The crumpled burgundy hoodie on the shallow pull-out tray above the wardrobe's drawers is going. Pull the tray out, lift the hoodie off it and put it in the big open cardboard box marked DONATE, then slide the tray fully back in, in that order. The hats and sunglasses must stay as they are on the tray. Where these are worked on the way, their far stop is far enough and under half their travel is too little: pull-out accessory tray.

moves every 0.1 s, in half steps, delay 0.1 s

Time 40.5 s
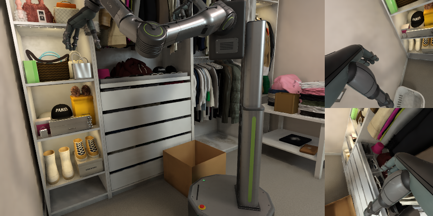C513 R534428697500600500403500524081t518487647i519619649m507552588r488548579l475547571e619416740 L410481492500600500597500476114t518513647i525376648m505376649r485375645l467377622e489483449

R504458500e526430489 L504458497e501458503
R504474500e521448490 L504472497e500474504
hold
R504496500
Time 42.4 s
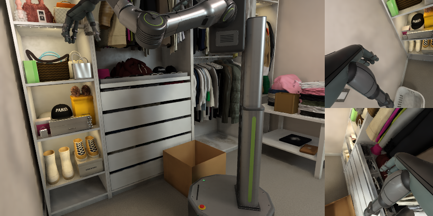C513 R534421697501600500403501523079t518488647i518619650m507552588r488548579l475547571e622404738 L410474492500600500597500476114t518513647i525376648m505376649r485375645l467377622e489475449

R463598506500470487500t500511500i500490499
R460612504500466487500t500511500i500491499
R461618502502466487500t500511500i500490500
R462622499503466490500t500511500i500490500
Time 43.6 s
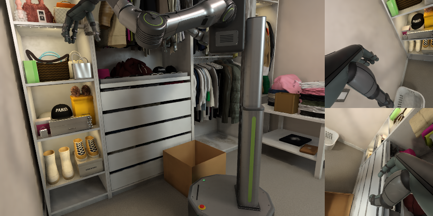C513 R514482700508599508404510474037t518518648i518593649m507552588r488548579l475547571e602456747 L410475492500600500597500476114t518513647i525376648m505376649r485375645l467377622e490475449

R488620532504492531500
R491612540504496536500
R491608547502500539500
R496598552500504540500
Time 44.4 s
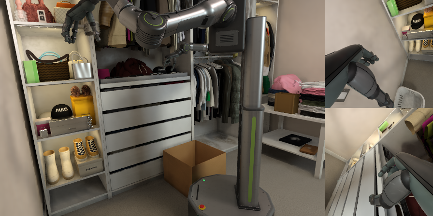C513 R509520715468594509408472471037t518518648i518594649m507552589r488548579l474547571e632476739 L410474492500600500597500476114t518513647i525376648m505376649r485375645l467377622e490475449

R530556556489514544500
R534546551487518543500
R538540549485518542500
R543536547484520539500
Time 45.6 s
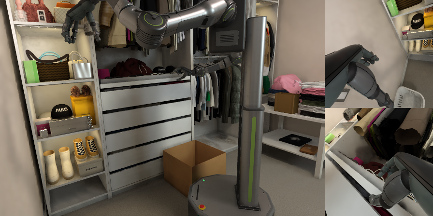C513 R529539741416551519449414507037t518518648i518594649m507552589r488548579l474547571e662502712 L410474492500600500597500476114t518513647i525376648m505376649r485375645l467377622e489475449

R564520542508528538500
R565520540511530535500
R565520540514530534500
R564518537514532534500
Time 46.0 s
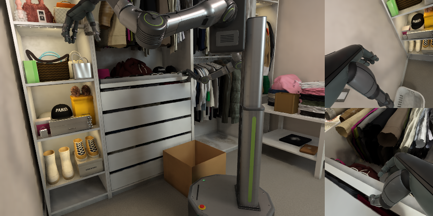C513 R540542749411531535471405509037t518518648i518594649m507552589r488548579l474547571e664511702 L410474492500600500597500476114t518513647i525376648m505376649r485375645l467377622e489475449

R560516536513530531500
R555516533513530527500
R548514529510526523500
R537510524511522519500
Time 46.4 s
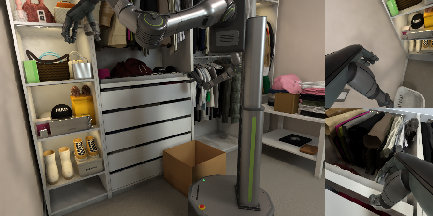C513 R552544756415511552490401504037t518518648i518594649m507552589r488548579l474547571e661520695 L410474492500600500597500476114t518513647i525376648m505376649r485375645l467377622e489475449

R529508517506518514500
R517502511504512509500
R509500505
R504498502
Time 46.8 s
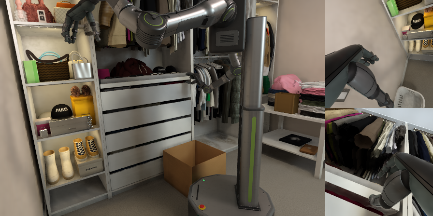C513 R558546760421501562499400500037t518518648i518594649m507552589r488548579l474547571e657524692 L410474492500600500597500476114t518513647i525376648m505376649r485375645l467377622e489475449

hold
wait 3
R502496501
hold
hold
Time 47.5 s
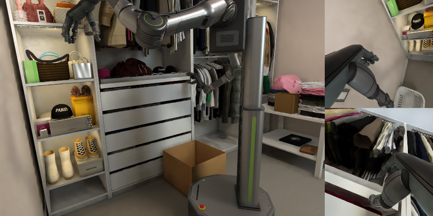C513 R558546760422500562500400500037t518518648i518594649m507552589r488548579l474547571e657524692 L410475492500600500597500476114t518513647i525376648m505376649r485375645l467377622e489475449

hold
R492498516
R480498535
R470498550
R467500555
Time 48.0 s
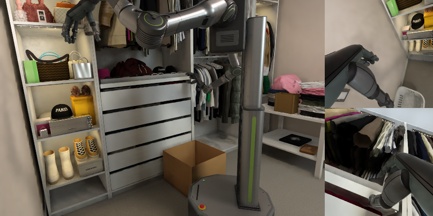C513 R557545763422500562500400500037t518518648i518594649m507552589r488548579l474547571e655524694 L410474491500600500597500476114t518513647i525376648m505376649r485375645l467377622e489475449

R471500552
R474498545
R478498538
R482498531t500503500i500498500
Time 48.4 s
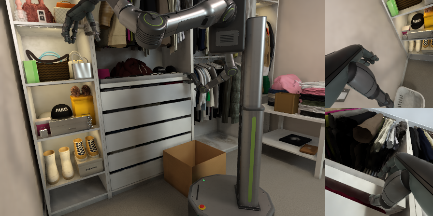C513 R551546772422500562500400500037t518518648i518594649m507552589r488548579l474547571e647525699 L410475492500600500597500476114t518513647i525376648m505376649r485375645l467377622e489475449

R487500520t500507500i500495500
R495504509t500510500i500492500
Rt500511500i500490500
Rt500498500i500489500 L503498499
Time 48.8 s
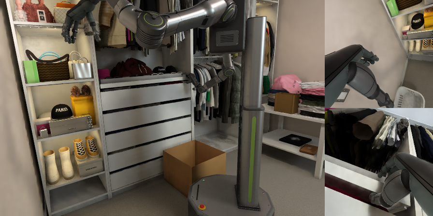C513 R548546777422500562500400500029t518523648i518589649m507552589r488548579l474547571e642525701 L410474492500600500597500476114t518513647i525376648m505376649r485375645l467377622e489475449

Rt500502499i500497499
Rt501515496i502488496m500500497r500500497l501500498
Rt503535490i504472490m500500496r500500496l501500497
Rt504544484i505463485
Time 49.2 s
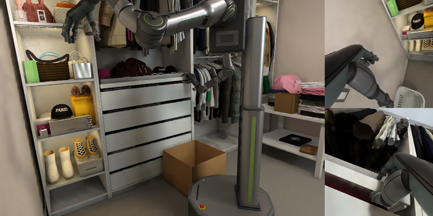C513 R548546777422500562500400500022t518526648i519579648m507552588r488548578l475547571e642525701 L410474492500600500597500476114t518513647i525376648m505376649r485375645l467377622e489475449

Ri505467486m500500496r500500496l501501497
Rt504543484m500500496l501501497
Ri504467485r500500497
Rt504543483m500500496r500501497l500500497
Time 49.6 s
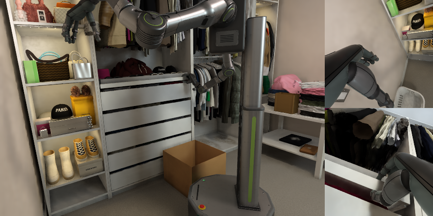C513 R548547777422500562500400500017t519529648i519575647m507552582r488548573l475548566e642525701 L410474492500600500597500476114t518513647i525376648m505376649r485375645l467377622e489475449

R507496490r500501497
R515496480m500500496r500501497l500500497
R525496464m500500497r500501497l500501497 L504498497
R534494448
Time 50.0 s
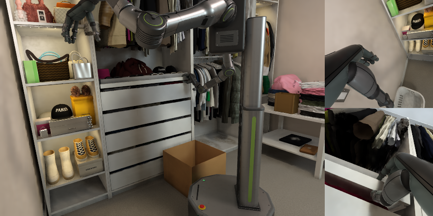C513 R549547776422500562500400500016t518529648i518575647m507552578r489549570l475548563e643525701 L410474492500600500597500476114t518513647i525376648m505376649r485375645l467377622e489475449

R544494433t505542484i506468486m500501498r499501498
R552494421t505541484r499502499l500501499
R558496409
R566496399t504540485i505470487m500501499r500502499
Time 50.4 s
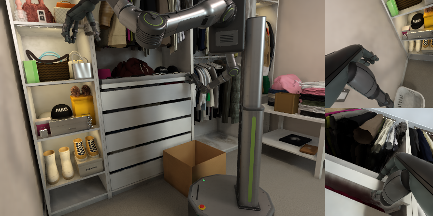C513 R554547766422501563499400500017t518529648i519575647m507553575r488550567l474549561e652525695 L410474492500600500597500476114t518513647i525376648m505376649r485375645l467377622e489475449

R570496390
R572496386
R568494382t501542484i499467485
R568496382 L500500496
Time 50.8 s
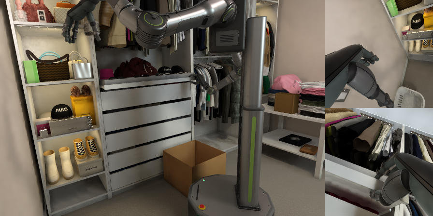C513 R566547749422501563500400501017t522529648i526575648m507554574r488552567l474549560e666524683 L411474492500600500597500476114t518513647i525376648m505376649r485375645l467377622e489475449

R568496382t501543483i499467484
R568496384
R568494389 L504500497
R566494393
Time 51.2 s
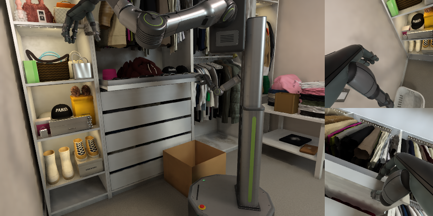C513 R577547729422501563500400501017t518529648i520575648m507554574r488552567l474549560e677522667 L410474492500600500597500476114t518513647i525376648m505376649r485375645l467377622e489475449

R561496403t505541484i504469486
R554496413t505540485i504470487 L502498496
R544496428
R536496440t503541484i501468485
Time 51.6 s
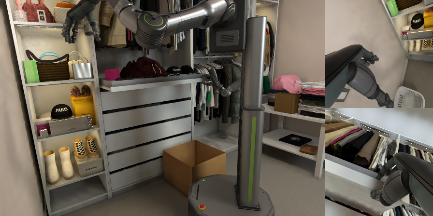C513 R588547712423500563500400501017t520529648i523575648m507554574r488552567l474549560e685519650 L411474492500600500597500476114t518513647i525376648m505376649r485375645l467377622e489475449

R524496454t503543483i500467485
R516496468t502533489i500473488 L501500498
R512494481t502512498i502491498
R506492492t502500500i504500500
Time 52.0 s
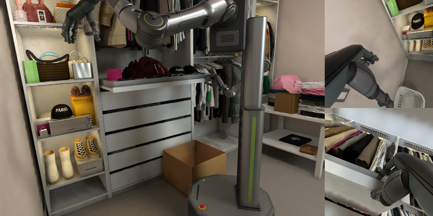C513 R593547703422500563500400500018t518529648i520575648m507554574r488552567l474549560e688517642 L410475491500600500597500476114t518513647i525376648m505376649r485375645l467377622e489475449

Rt502500500i504501501
Rt502501499i502502500
Ri501502500
R503498499t502501499i501504500
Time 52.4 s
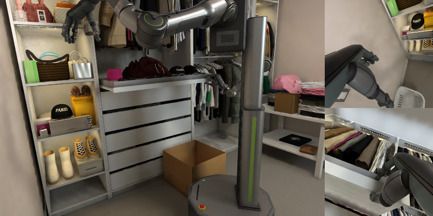C513 R594546702422500563500400500023t519524648i524575648m507554574r488552567l474549560e688516641 L410474491500600500597500476114t518513647i525376648m505376649r485375645l467377622e489475449

R509498491t502497499i499509501m500499504r500498503l500498502
R516498477t501494500i497514502m500498508r500499503l500499504
R528500458t500494500i495513501m500498509r500497508l501497505
R536500447t499497500i496508500m500499509r500499505l501499506
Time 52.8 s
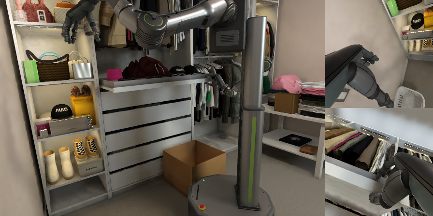C513 R595545700422500562500400500031t520520647i523585649m507553578r488550569l474548562e689515639 L410475492500600500597500476114t518513647i525376648m505376649r485375645l467377622e489475449

R537500445t499500500m500500506r500500505
R534498452i498500500r500500502l500500504
R522500471t499501500i499500500m500500502r500500502
Ri499500500m500500501r500500502l500500502
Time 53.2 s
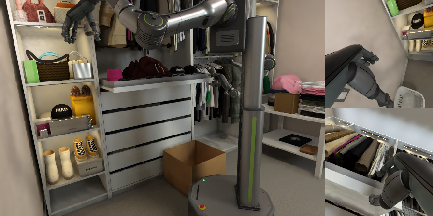C513 R600545691422500563500400500037t519518648i519593649m507552587r488549575l474547568e691513630 L410475491500600500597500476114t518513647i525376648m505376649r485375645l467377622e489475449

Rr500500502
Rl501500501
R502500501r500499501
Rr500499501
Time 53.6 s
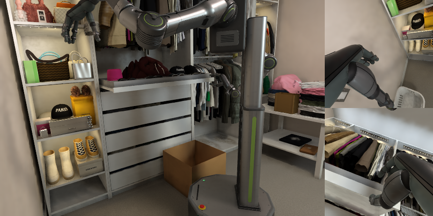C513 R601545689422500562500400500036t518518648i518593649m507552588r488549577l474547570e691512628 L410475491500600500597500476114t518513647i525376648m505376649r485375645l467377622e489475450

hold
hold
R504500502
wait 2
R497490501502492496500
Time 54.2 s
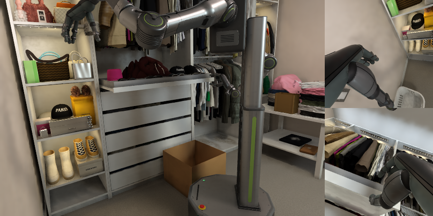C513 R601545689422500562500400500036t518518648i518593649m507552588r488548578l475546571e691512628 L410475491500600500597500476114t518513647i525376648m505376649r485375645l467377622e489475450

R493478501504482493500
R485464499505472489500
R481456497507468486500
R478448495508464484500
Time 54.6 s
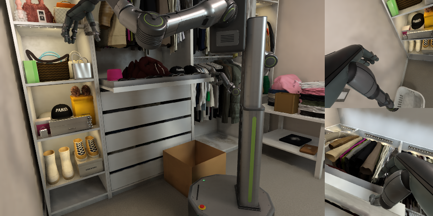C513 R599541688416502553496400497036t518518648i518593649m507552588r488548578l475546571e694509632 L410475491500600500597500476114t518513647i525376648m505376649r485375645l467377622e489475449

R474444493509460482500
R469440491507458481500
R464436491507460481500
R458434490505460482500
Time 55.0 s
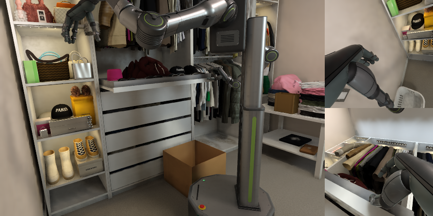C513 R593532686406510533486402490036t518518648i518593649m507552588r488548578l475546571e701498645 L410475491500600500597500476114t518513647i525376648m505376649r485375645l467377622e489475450

R453430491503460481500
R444430491501460480500
R437428490501460480500
R429430490499462479500
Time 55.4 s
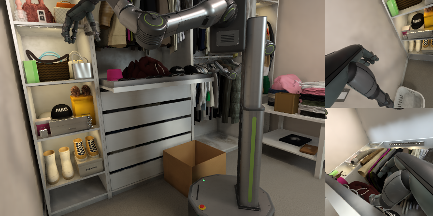C513 R584521683403522509477404484036t518518648i518593649m507552588r488548578l475546571e705485665 L410475491500600500597500476114t518513647i525376648m505376649r485375645l467377622e489475450

R422430489499464479500
R412436493499468479500
R403442495501470480500
R394452501506472483500
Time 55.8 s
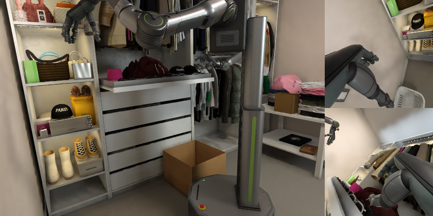C513 R570510681407535488468408478036t518518648i518593649m507552588r488548578l475546571e697470694 L410475492500600500597500476114t518513647i525376648m505376649r485375645l467377622e489475450

R385462509514476485500
R379472517523482490500
R375478524530488493500
R376482526536496496500
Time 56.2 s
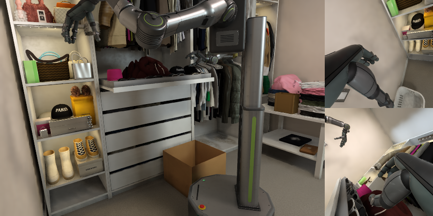C513 R549504682414545478464414465036t518518648i518593649m507552588r488548578l475546571e677461720 L410475492500600500597500476114t518513647i525376648m505376649r485375645l467377622e489475449

R378484527539500498500
R385486526543504500500
R393486528545506500500
R403488527545508500500
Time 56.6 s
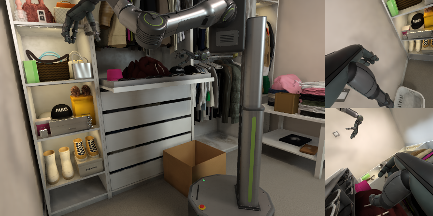C513 R528502687415552489462425445036t518518648i518593649m507552588r488548578l475546571e660464731 L410475492500600500597500476114t518513647i525376648m505376649r485375645l467377622e489475449

R412488527545510500500
R428490522538508500500
R452492516530506499500
R469492511519504498500
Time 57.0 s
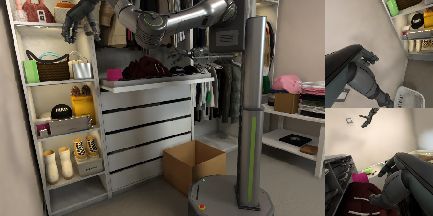C513 R513501692415553505459442430036t518518648i518593649m507552588r488548578l475546571e649472734 L410475492500600500597500476114t518513647i525376648m505376649r485375645l467377622e489475449

R479492510513506500500
R482490509512504499500
R485492508512504499500
R485492508512504499500
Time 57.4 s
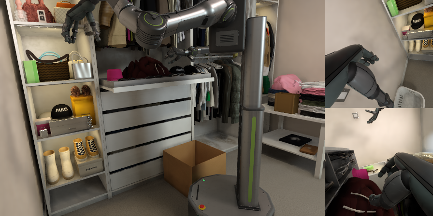C513 R509500694416553512457448426036t518518648i518593649m507552588r488548578l475546571e644476735 L410474492500600500597500476114t518513647i525376648m505376649r485375645l467377622e489475449

R483492507514504498500
R468488510522506496500
R452484516531506491500
R442480522538506488500
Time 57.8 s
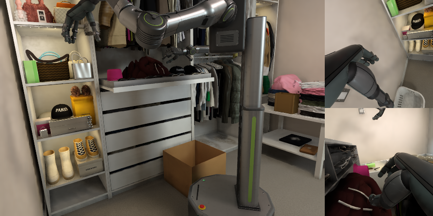C513 R504499696418553520454457422036t518518648i518593649m507552588r488548578l475546571e640478736 L410474492500600500597500476114t518513647i525376648m505376649r485375645l467377622e489475449

R440480521540504483500
R445480519540502480500
R453478516540500478500
R460478517539498477500
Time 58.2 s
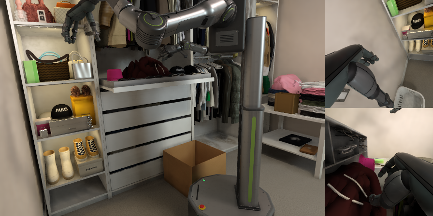C513 R493497701424555535449482416036t518518648i518593649m507552588r488548578l475546571e625486737 L410475492500600500597500476114t518513647i525376648m505376649r485375645l467377622e489475449

R462478517537496476500
R468480515531494475500
R473480513527492478500
R483484511521494481500
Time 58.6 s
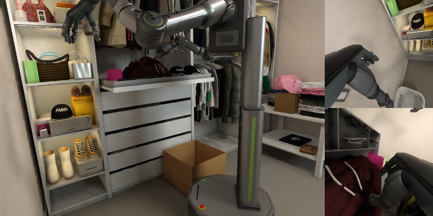C513 R487494704431556545451508413036t518518648i518593649m507552588r488548578l475546571e606491737 L410475492500600500597500476114t518513647i525376648m505376649r485375645l467377622e490475449

R489486508516494486500
R495490504
R499494502505498496500
hold
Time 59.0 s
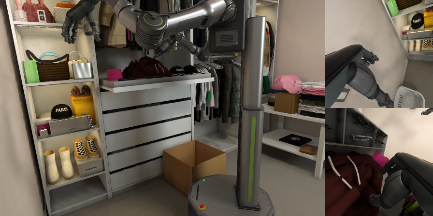C513 R484492706434558548455519413036t518518648i518593649m507552588r488548578l475546571e596491737 L410475492500600500597500476114t518513647i525376648m505376649r485375645l467377622e490475449

hold
hold
R495508509
R486516518
R481524524498502499500
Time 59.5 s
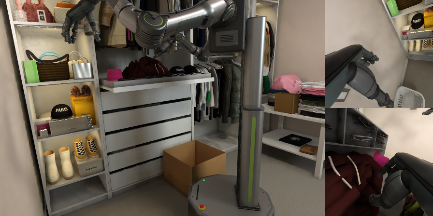C513 R484492706434558548455520413036t518518648i518593649m507552588r488548578l475546571e595491736 L410475491500600500597500476114t518513647i525376648m505376649r485375645l467377622e490475449

R477526527
R477524522
R478522520
R479520519
